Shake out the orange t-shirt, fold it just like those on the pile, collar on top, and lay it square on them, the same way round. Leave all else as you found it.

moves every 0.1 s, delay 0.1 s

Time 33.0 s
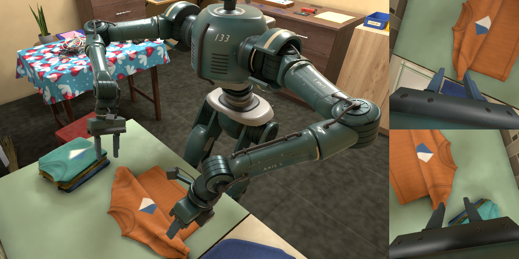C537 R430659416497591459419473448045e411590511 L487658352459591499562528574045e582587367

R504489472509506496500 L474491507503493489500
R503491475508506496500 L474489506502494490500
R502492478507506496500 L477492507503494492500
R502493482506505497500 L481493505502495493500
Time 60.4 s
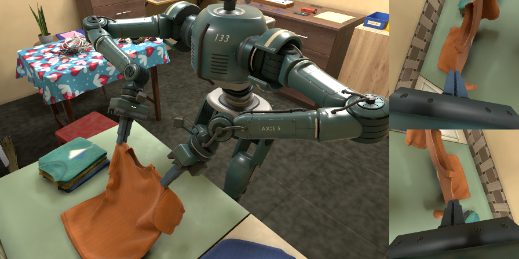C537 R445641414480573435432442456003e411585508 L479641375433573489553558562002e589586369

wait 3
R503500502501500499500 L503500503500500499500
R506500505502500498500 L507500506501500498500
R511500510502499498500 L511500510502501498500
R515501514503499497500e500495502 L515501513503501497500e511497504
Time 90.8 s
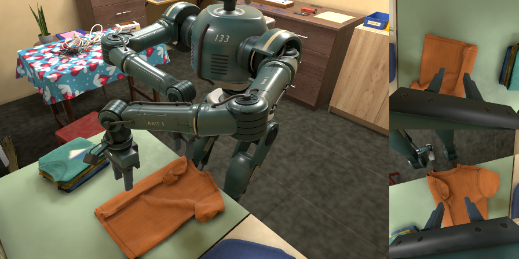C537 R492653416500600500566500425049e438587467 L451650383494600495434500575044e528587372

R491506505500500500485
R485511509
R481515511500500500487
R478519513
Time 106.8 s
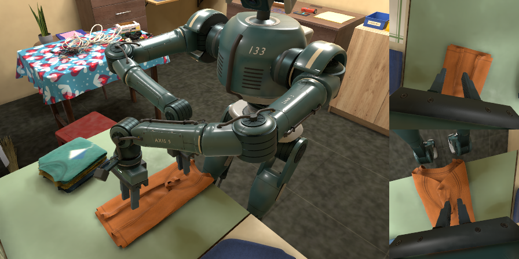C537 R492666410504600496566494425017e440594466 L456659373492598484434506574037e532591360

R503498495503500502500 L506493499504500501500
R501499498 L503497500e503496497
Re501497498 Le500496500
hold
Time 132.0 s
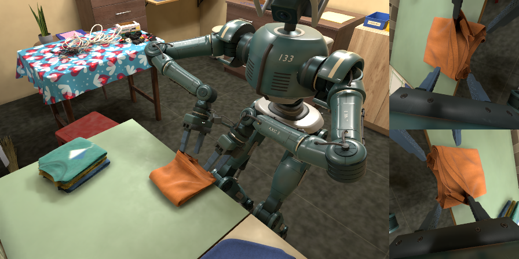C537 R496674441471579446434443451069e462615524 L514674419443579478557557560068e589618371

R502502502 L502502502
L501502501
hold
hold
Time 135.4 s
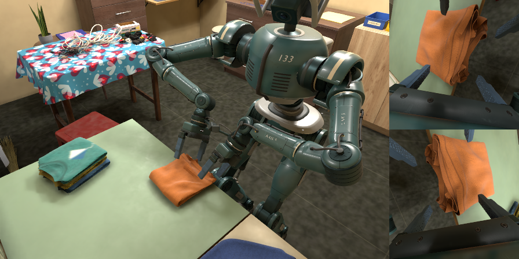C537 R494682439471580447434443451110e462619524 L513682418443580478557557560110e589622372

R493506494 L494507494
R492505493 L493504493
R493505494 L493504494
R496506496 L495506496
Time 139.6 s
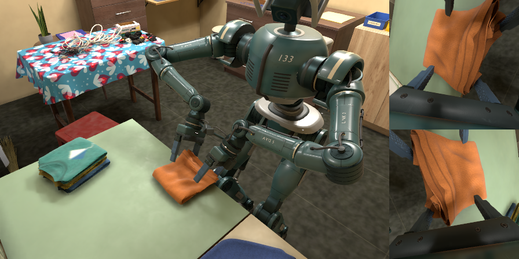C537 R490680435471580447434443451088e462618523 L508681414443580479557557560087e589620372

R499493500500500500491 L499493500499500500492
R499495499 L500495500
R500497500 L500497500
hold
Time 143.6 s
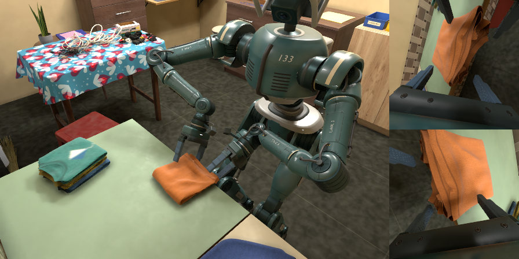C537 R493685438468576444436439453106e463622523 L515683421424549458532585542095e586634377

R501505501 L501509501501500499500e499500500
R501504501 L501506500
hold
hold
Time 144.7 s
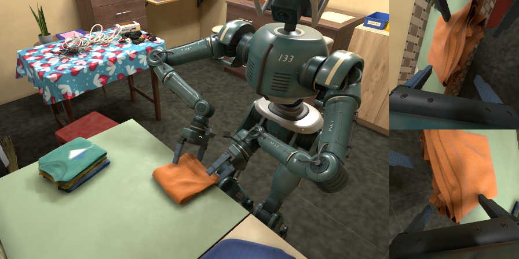C537 R493687438469577444436440453110e463623523 L515686420424550459532584543100e586635378

R493503493 L490499490
R493502493 L490498491
R494502495 L491498493
R496501497500500500495 L494499495500500499496
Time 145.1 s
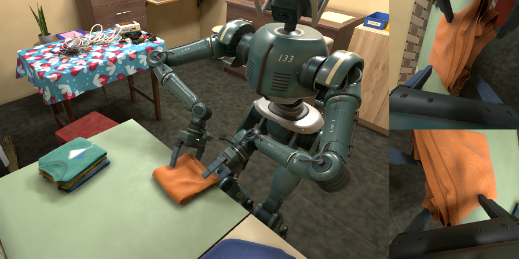C537 R490689435469577445436440453110e463623522 L511686417424550458532584543100e586633377

R498499499 L498498498
R500495500500500500494 L499495499500500500493
R501491501499500501500 L500492500501500500500
R501489501498500502495 L500491500
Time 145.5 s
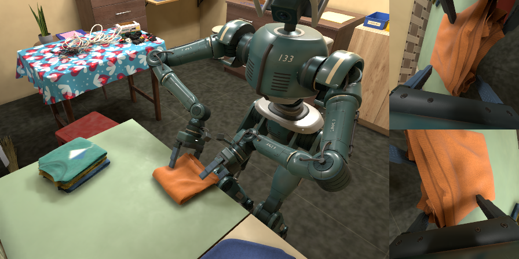C537 R489688434469577444436440453100e463622522 L509684415425551458533584543100e586632376

R502489501498500502500 L500491501
R502489501498500502494 L501491500500500499491e497491498
R502489501498501503500 L501492500501500498500e499490496
R502489502498501503493 L500492501502501498495
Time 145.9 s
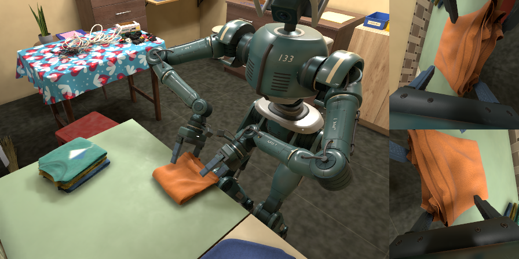C537 R489683435467575442437437454089e463621523 L509681415425552459534583544085e586629375

R502490502497500503500 L501494501502501498500
R501491501497500502493 L501494500502500498495
R501493501498500502500 L500495500
R501495501 L500497500501500499500
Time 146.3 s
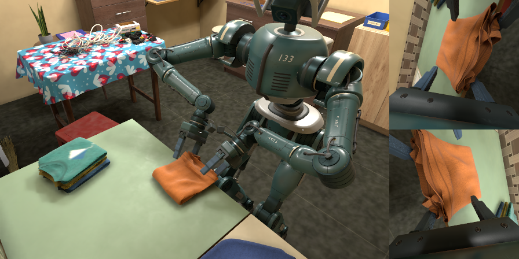C537 R490679435463571440440433457075e463621523 L510678415426555461537581546075e586627374

hold
R500499500 L500499500
hold
hold
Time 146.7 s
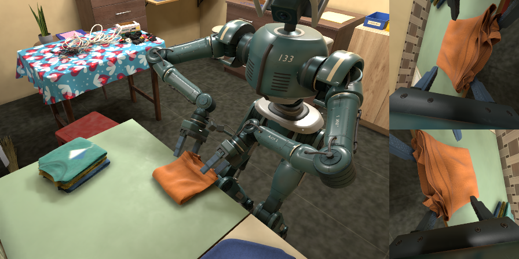C537 R490677436462570439441431458075e463620524 L510677416427556462537580547075e587626374

R502502501500500500489 L501502501500500499489
R503503502500500500477 L502504502501500499477
R504504503501500499500 L503505503501500499500
R504505503501500499476 L503506503501500499476
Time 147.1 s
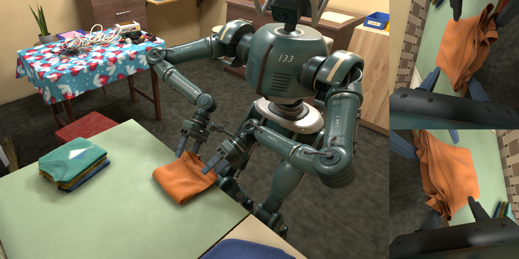C537 R491678436462570439440432458060e463621523 L510678416428557462538579547059e587626374

R504505503501500499500 L503506503
R504505504501500499482 L502506502501500499482
R504505504501500499500e500499499 L503505502
R503505503501500499490 L503505503501501499486
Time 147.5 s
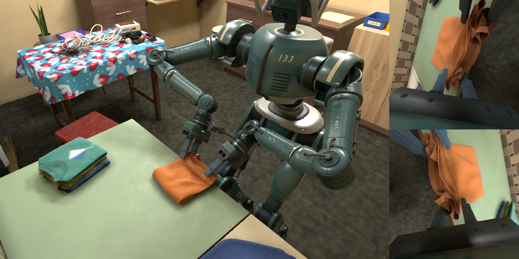C537 R493680438463572440439433457028e463622523 L511680417428559463539578548028e587628374

R503504503501500499490 L503506503501501498500
R504504503501500499490 L503506502501500498490
R503504503501500499491 L503505503
R503504503 L502504502500500499497
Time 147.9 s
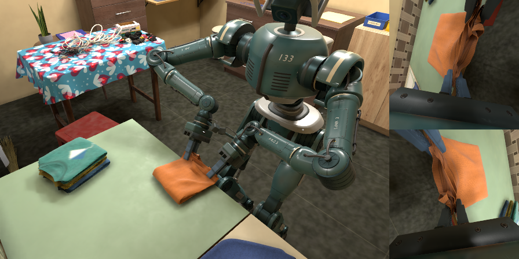C537 R494682439465573441438435456010e463622523 L513682418429561464541577549010e587629375

L501502501
hold
L501501500501500500500
R500501500500500499495
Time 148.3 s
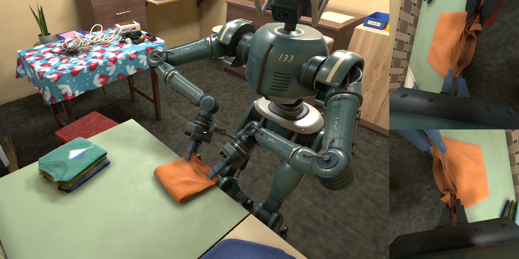C537 R495683440465573442438435456010e463623523 L513683419430561464542577549008e587629375

R500501500500500499495
hold
R500501500501500500500
L500500500
hold
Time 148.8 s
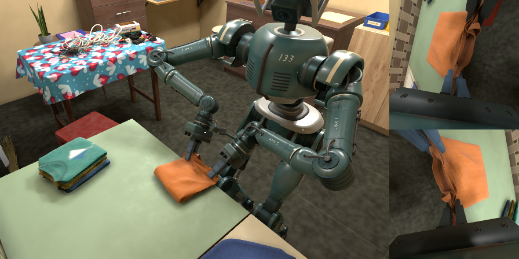C537 R495683440465573441438435456008e463623523 L513683419430561464541576549008e587629375

hold
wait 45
R500498500 L499498500501500499500
R499495499501499499500 L498494499501500498500
R497489497502499498500 L497488497502501497500
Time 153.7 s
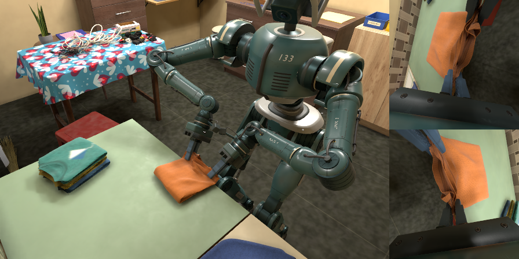C537 R495682439465573442438435456008e463622523 L513683419430562465542576550008e587629375

R495484496502500497500 L496483496504501496500e501481494
R494480495502500497500 L495480495505501495500
R494478494503500497500 L493477494505501494500
R493477494504500497500 L493477494505501494500
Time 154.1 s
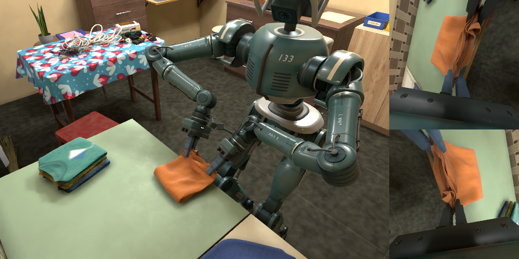C537 R493676438468576443436438454007e462617524 L512676417433567468547571553008e588622372

R493477494503499497500 L494477494505501494500
R493478493503499496500e498480501 L494478494505501494500
R493479493504499496500e499479498 L492479494505501494500
R491478492504500496500 L491478493506501493500
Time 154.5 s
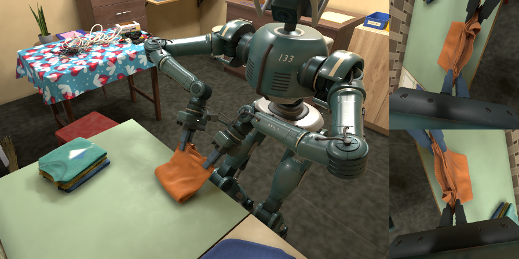C537 R490666435472580447434444450007e461609524 L509666415439575475553562557008e589613371

R490477491504500495500 L491477492506501493500
R490476491504499495500 L490476491506501493500
R491476492505499495500 L491477491506501493500
R492476493505499495500 L492477493506501493500
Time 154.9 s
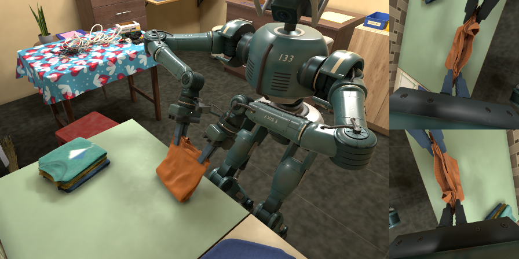C537 R486656432478585452431452446007e461602523 L505656411447583482560552561008e589606370

R493476493504499495500 L493476494506501493500
R495475495504499495500 L495475496505501494500e497483502
R496474496505499495500 L496474497505501494500
R497472497505499495500 L497472497505501494500
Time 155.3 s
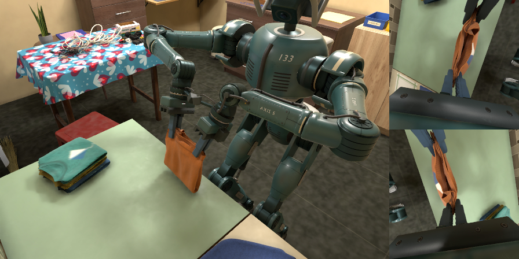C537 R483646429485589458428461442007e462597522 L501646408455589490565540564008e588599371

R496470497505500494500 L497471497505501494500
R497470497505500494500 L497470498505501494500
R498472497504499495500 L497472498505501495500
R498475498504499496500 L498475498505501495500
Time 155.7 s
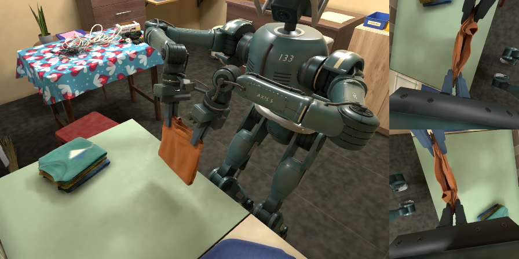C537 R481633428493593464426471439007e463591518 L500633407463593497569529566008e585593372

R498479499504499496500e504488494 L498479498504501496500
R498484499 L499484499502500497500
R499490499501500498500 L500490500501500498500
R500495499501500499500 L499495500
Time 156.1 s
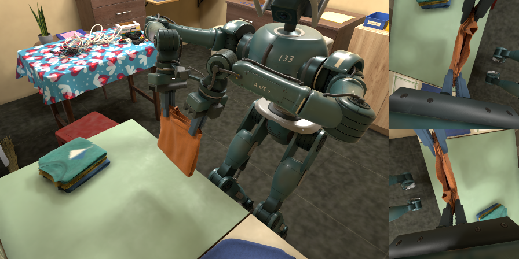C537 R480624427498595469425478437007e465586516 L499624406469595503572521566008e583590374

hold
L500500499
hold
hold
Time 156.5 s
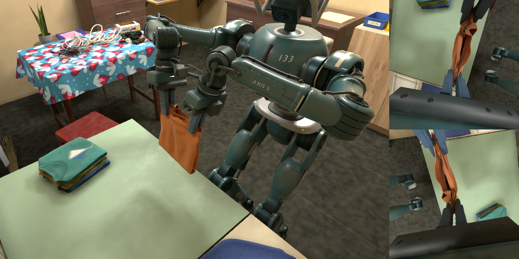C537 R481623427499595470425479437007e465586515 L499623406470595503572521566008e582589375

hold
hold
hold
hold
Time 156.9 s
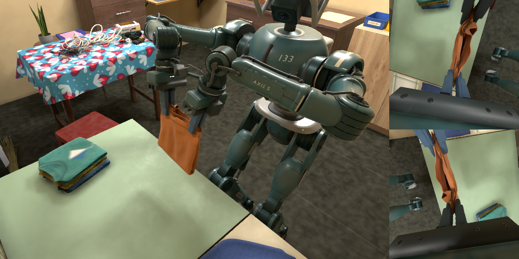C537 R480623427499595470425479437007e465586515 L499623406470595503572521566008e582589375

hold
hold
hold
hold
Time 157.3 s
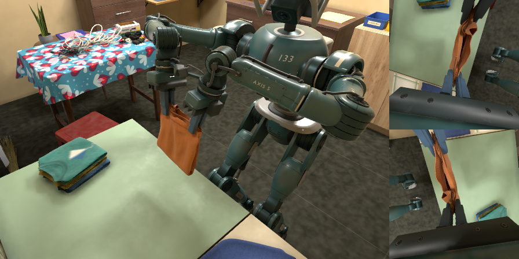C537 R480623427499595470425479437007e465586515 L499623406470595503572521566008e582589375

hold
hold
hold
B502498500
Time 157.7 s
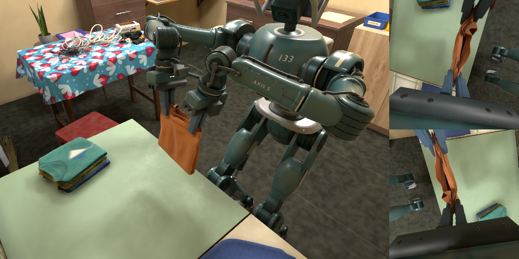C537 R480623427499595470425479437007e465586515 L499623406470595503572521566008e582589375

B504494500
B507490500
B509486500
B512482500
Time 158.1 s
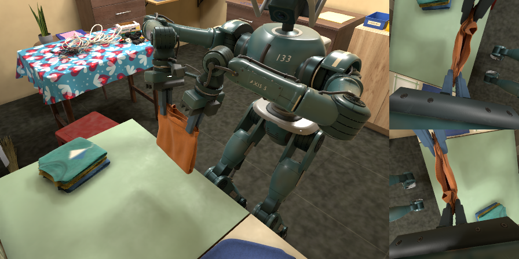C537 R478623427499595470425479437007e462586516 L496623407470595503572521566008e579589375

B514478501
B517474501
B519471501
B520469500
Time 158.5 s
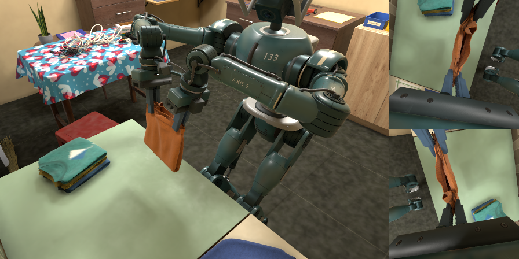C537 R467623430499595470425479437007e452586518 L486623409470595503572521567008e569589378

B521467500
B523465500
B525464501
B525463501
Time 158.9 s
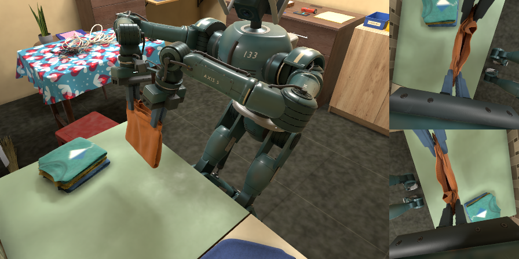C537 R451623434499595470425479437007e435586523 L469623414470595503572521567008e553589383

B525462501
B525462501
B525463500
B524463500
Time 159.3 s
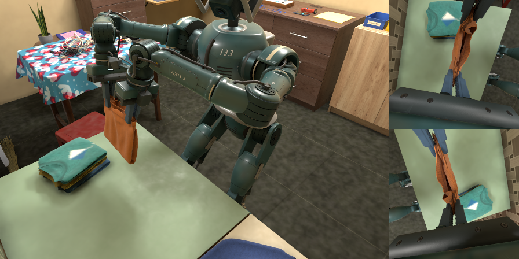C537 R432623439499595470426479437007e416586527 L450623419470595503571521567008e534589388

B523464501
B522466501
B521469501
B519471500
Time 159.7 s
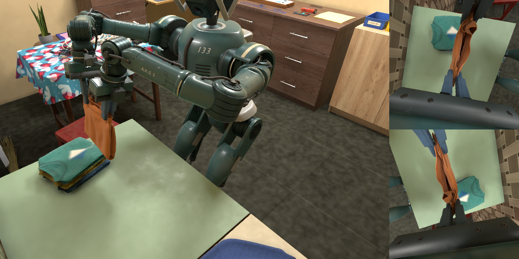C537 R414623444499595470426479436007e398586532 L432623423470595503571521567008e516589393

B517474500
B515477500
B513481501
B510485501
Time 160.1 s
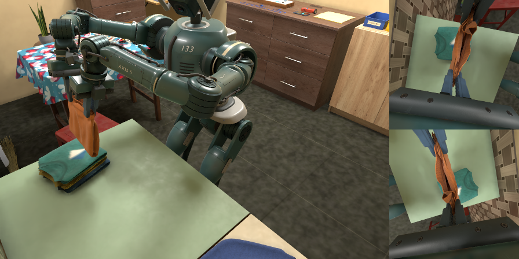C537 R401623447499595470426479436007e384586536 L419623427470595503571521567008e503589396

B507489500
B505493500
hold
hold
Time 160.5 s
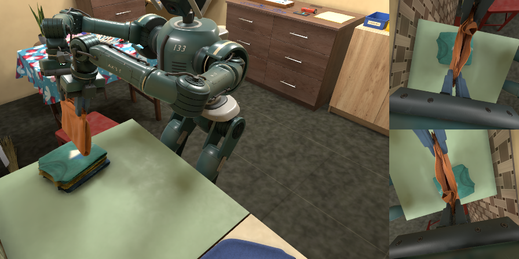C537 R395623449499595470426479436007e378586537 L413623428470595503571521567008e497589398

hold
hold
hold
hold
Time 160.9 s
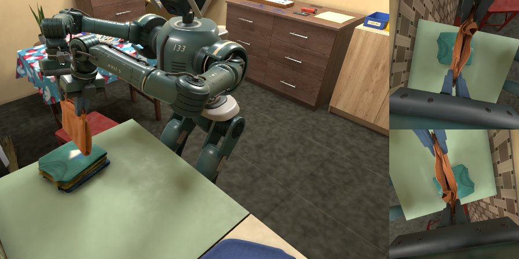C537 R395623448499595470426479436007e378586537 L413623428470595503571521567008e497589397

hold
R500501501501499499500 L500501501501500499500
R499502501502499498500 L500502502502499499500
R499503502503498497500 L500503504503498498500
R499505503504497496500 L500505505504498496500
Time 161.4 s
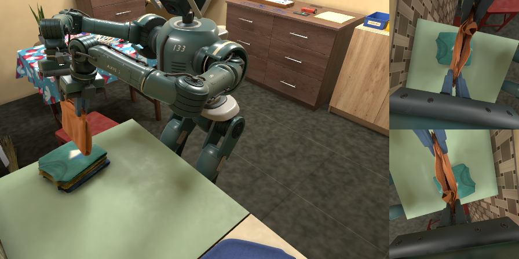C537 R394623449501596471426482435007e378586537 L413623429471595504571519568008e497589398

R499506504505496496500 L500506507505498495500
R498507505506495495500 L501507508506497495500
R498508505506494494500 L501508509506497494500
R498508506506494494500 L500508509507497494500
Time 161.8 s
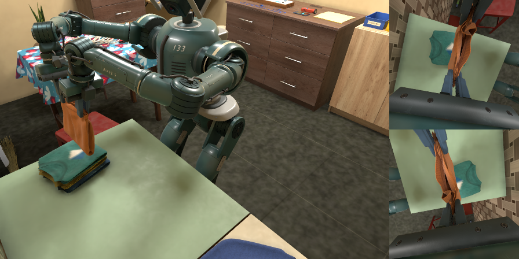C537 R394626451510597479430492429007e378588535 L414626432477597510569509572008e494591398

R498508506507494494500 L500508509507496494500
R498508506507495493500 L501508509507496494500
R498508506507495493500 L501508509507497494500
R497507506506495495500 L500507509506497494500
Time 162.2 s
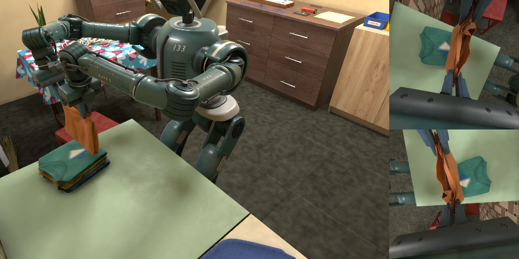C537 R393630453520597490436506424007e378591533 L414630435485597519565495576008e491593400

R498506504506495496500 L500506507505497495500
R499505504505496496500 L500506505505498496500
R499504503503497497500 L500504504504499497500
R499502502502499498500 L500502503502499498500
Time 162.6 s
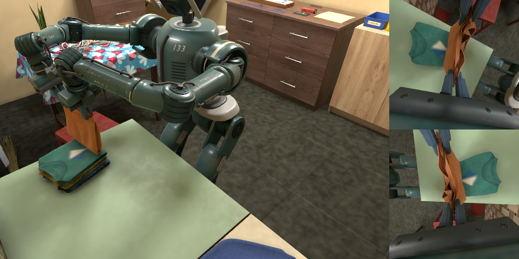C537 R392632455527596499441515420007e379592530 L414632438491596526562484577008e488596401

hold
R500500500
R500500500500499500500 L500500500
hold
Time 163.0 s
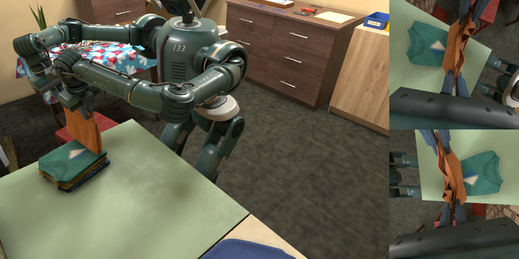C537 R392632455528596500442517420007e379593529 L414633439492596527561483577008e488596401

R500500500
hold
hold
hold
L501499500
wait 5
R502500501 L502500501
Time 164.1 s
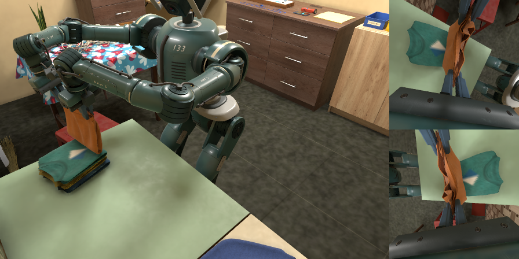C537 R392632455528596500443517420007e379593529 L414632439492596527561483578008e488596401

R504500502 L503501502
R506500504 L506501504
R507500506 L508500506
R508500507 L508500506
